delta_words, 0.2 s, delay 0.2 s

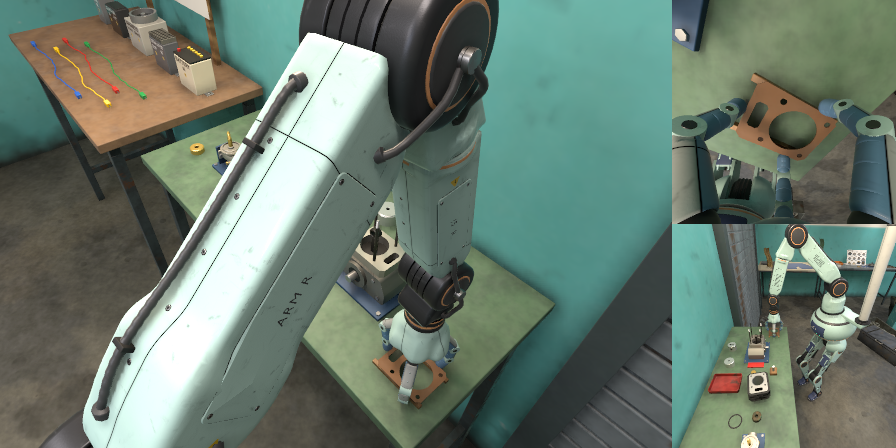R 132 693 364, 0 100 0, 65 0 -76, 90, tips 0 -55 147, 46 26 146, -45 26 147. Base. Camera 712, 0 70 72, 100 0 0

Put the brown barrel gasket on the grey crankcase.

R left 1 up 45 away 7 tipaway 1 ccw 16 close 15t500502500i497499500m504498500 B500500500
